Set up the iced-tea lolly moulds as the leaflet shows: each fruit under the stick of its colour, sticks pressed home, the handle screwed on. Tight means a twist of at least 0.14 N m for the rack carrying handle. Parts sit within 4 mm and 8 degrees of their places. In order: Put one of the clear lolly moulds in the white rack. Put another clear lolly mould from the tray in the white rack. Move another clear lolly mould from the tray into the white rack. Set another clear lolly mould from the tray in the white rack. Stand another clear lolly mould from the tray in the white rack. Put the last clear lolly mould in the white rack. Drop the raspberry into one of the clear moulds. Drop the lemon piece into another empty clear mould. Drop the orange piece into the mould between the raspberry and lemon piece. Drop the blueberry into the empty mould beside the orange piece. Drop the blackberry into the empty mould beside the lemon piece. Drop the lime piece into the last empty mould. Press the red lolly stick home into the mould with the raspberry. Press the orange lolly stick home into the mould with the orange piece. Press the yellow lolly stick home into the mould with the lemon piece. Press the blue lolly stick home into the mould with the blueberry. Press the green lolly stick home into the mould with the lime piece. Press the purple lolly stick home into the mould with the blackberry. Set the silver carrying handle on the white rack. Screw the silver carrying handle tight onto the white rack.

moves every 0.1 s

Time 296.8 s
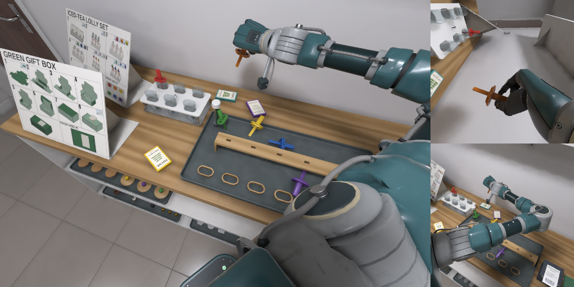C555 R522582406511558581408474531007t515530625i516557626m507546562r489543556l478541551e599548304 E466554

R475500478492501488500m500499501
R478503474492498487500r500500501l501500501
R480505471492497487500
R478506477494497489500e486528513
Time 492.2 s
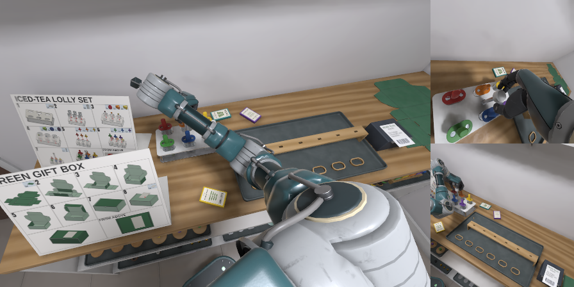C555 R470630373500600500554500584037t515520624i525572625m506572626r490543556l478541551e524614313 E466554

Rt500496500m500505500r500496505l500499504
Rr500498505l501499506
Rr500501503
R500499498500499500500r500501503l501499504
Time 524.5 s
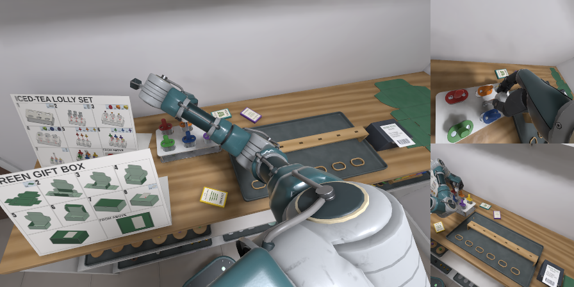C555 R469630373500600500549500587018t521529624i523559624m506565625r489543556l478541551e529611316 E466554

R503500499t492516495i499494498
R502500499
Rt491516495
R503500498
Rt490516495
hold
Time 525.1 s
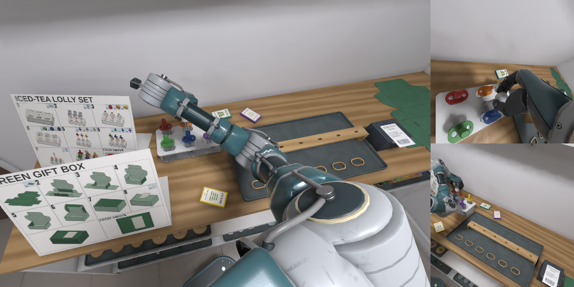C555 R469630374500600500549500587019t520528624i524559624m506565625r489543556l478541551e528610316 E466554

hold
Rt494508498i499497499m500495498
Rt501500500i500501500m500499500
Rt500499500m500501500
Rt499499500i500502500m500502500
Rt498499500i500502500m500503500
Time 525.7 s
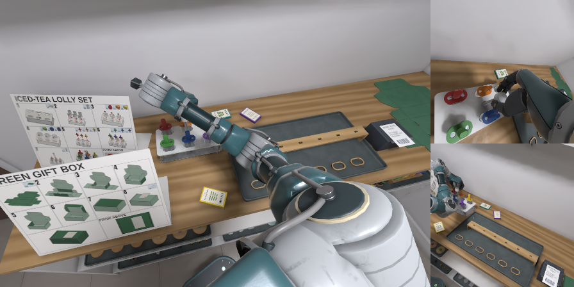C555 R469630374500600500549500587024t523526624i524562625m506567625r489543556l478541551e528610317 E466554

Rt498498500i500502500m500503500
Rt495492500i500512500m500508500r500499502l500500502
Rt492487500i500516501m500510500r500498506l500499503
R500499499t491487499i500512500r500499505l501498506
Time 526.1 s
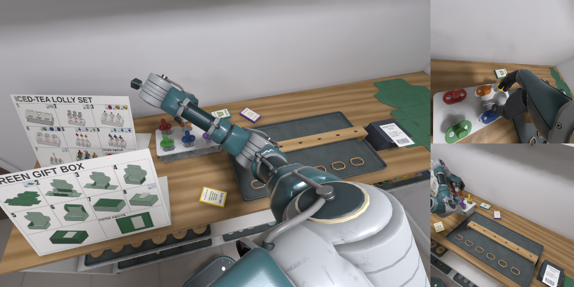C555 R469631374500600500549500587045t517516624i524576625m506576625r490541560l478541553e527610317 E466554

Rt496496500i500505500
Rt500501500r500500502l500500503
Rr500500502l500500502
Rt501502500l500500502
Rr500500502
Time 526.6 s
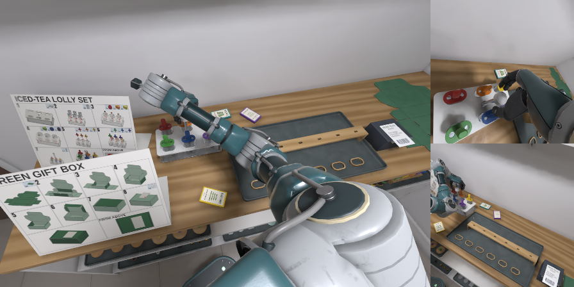C555 R469631374500600500549500587048t515515624i524578625m506578625r490541564l478539559e527610317 E466554

hold
hold
Rr500499501
hold
hold
R500499499r500500501
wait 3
R500499495500495500500
R501498493500489500500
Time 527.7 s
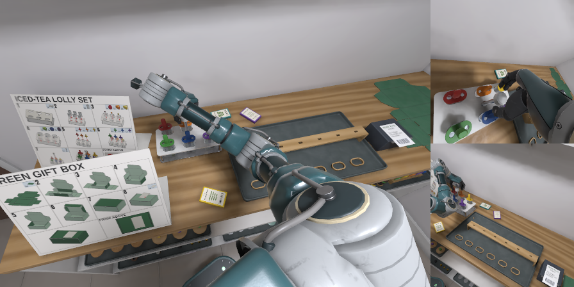C555 R469630374500600500547500588048t515515624i524578625m506578625r490540566l478540559e528610317 E466554

R501498494500479500500
R500497497500469500500e533495503
R500499498500461500500e541492503
R500499498500456501500e544489502
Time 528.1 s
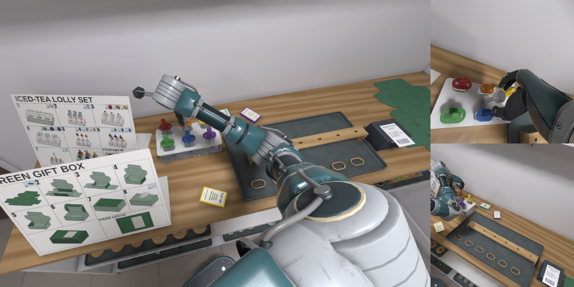C555 R470630373501600500508500600048t515515624i524578625m506578625r490540566l478540559e540609317 E466554

R500499498500454501500
R500498499500454501500
R499499499500454501500
R499499499500454501500
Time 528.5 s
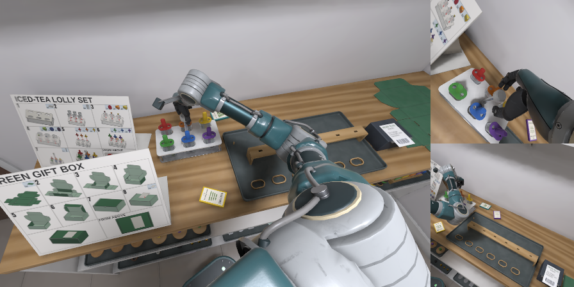C555 R469630373501600500445501584048t515515624i524578625m506578625r490540566l478540559e555603318 E466554

R499499499500456501500
R500499499500459501500
R499499499500465501500
R499498499500473501500
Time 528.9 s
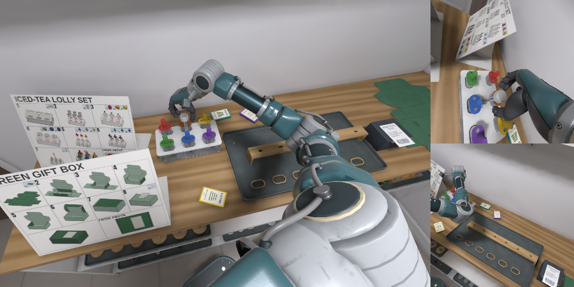C555 R469630373501600501408500539048t515515624i524578625m506578625r490540566l478540559e559597321 E466554

R499498498500485501500
R500499498
hold
hold
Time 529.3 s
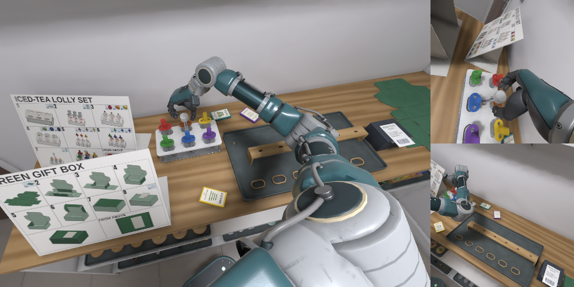C555 R469630372500600501404499527048t515515624i524578625m506578625r490540566l478540559e559596321 E466554

Rt500503500i500498500m500497500
Rt500505500i500495500m500495500
Rm500495500
Rt500504500i500496500m500495500
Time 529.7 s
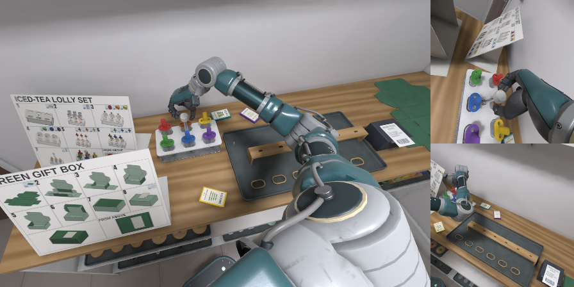C555 R469630372500600500404499527039t515519624i524573625m506573625r490540566l478540559e559596321 E466554

Rt500504500i500496500m500495500
Ri500496500m500495500
Rt500504500i500496500m500495500
Rt500504500i500496500m500495500
